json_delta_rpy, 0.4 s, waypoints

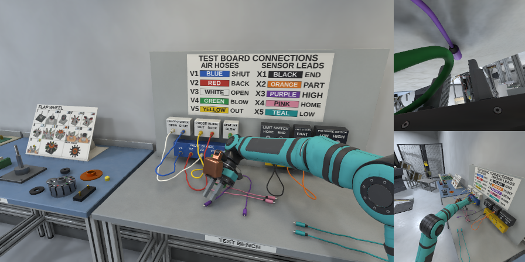R 630 536 38, -56 46 -69, -64 -77 0, 27. Base. Camera -131 469 563, 94 14 -33, 14 -99 -1

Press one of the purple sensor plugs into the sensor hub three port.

{"arm": {"position": {"x": 1.7, "y": -1.0, "z": -19.4}, "rotation": {"roll": 0.6, "pitch": 0.1, "yaw": 0.4}}}
